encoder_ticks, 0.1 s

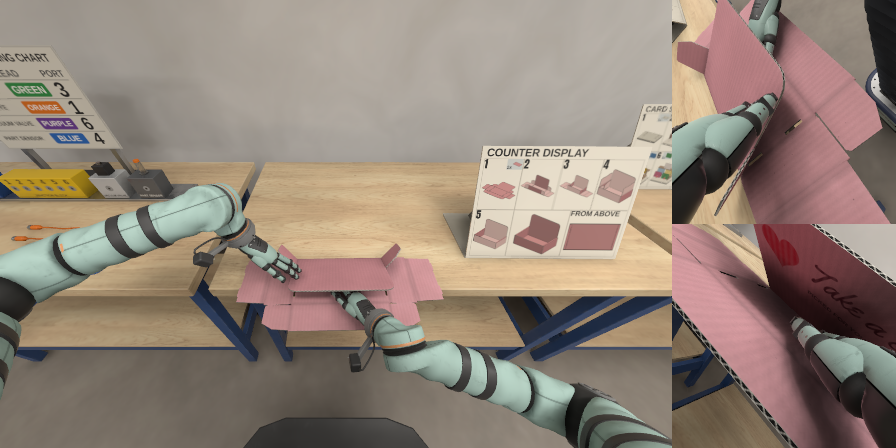R joints 27 36 -58 126 16 -75 85, 390 -27 824, 23 26 -94, 90 31 30, 26, tips 46 87 63, 21 120 82, 3 131 83. L joints 63 61 -54 112 114 -92 6, 430 179 928, -5 32 -95, -13 94 32, 25, tips 46 -87 63, 27 -121 81, 4 -128 86. Torso joints 245. Base. Head 0 37. Camera 139 2 1375, 72 0 -70, 0 -100 0
2361,2460,1393,3479,2227,1200,3015,26,46,87,63,21,120,82,3,131,83,2764,2746,1439,3318,3349,1001,2111,25,46,-87,63,27,-121,81,4,-128,86,245,0,0,2048,2049,2471

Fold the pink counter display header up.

2374,2455,1393,3457,2293,1178,3010,11,47,87,63,19,106,95,-1,98,106,2773,2731,1414,3312,3336,978,2119,20,46,-88,63,33,-110,90,4,-128,86,243,0,0,2048,2049,2471
